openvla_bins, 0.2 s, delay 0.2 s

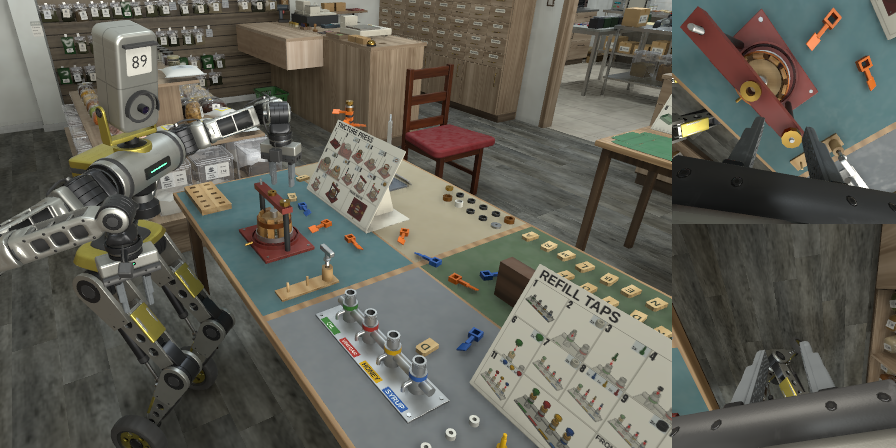R -417 164 1022, 0 88 48, -82 27 -51, 38. L -160 -128 1457, 0 88 48, 94 16 -31, 46. Base. Camera 817, 0 -88 -48

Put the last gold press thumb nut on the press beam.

128 128 128 128 128 128 89 125 122 138 130 103 113 107 128 128 128
